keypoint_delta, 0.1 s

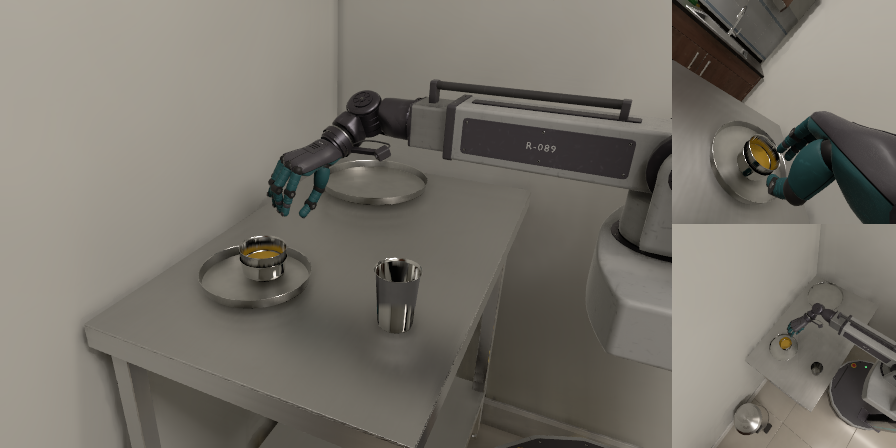R -76 407 902, -33 93 -18, -71 -37 -60, 31, tips 15 22 122, 21 69 123, 4 67 123, -13 67 120, -28 74 108. Camera 519, 0 44 90, 100 0 0

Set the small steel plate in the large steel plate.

R517516519477493484497493489t500506500i500497500m500498500r500499500l500494501
